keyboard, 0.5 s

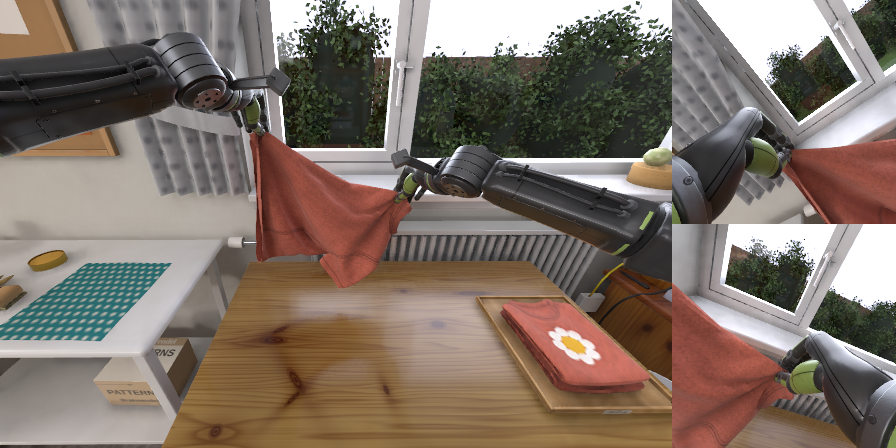R 149 238 571, -27 85 45, 10 -44 89, 0, tips 15 41 125, 22 53 126, 4 49 126, -12 47 122, -28 49 109. L -155 85 567, 3 81 59, -3 59 -80, 0, tips 15 -41 121, 22 -49 125, 3 -46 125, -13 -47 122, -28 -49 110. Base. Head 0 29. Camera 543, 0 48 88, 100 0 0

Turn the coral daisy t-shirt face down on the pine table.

R> d11 r28 w41 i4 l8 L> a20 f38 w30 k3 q2
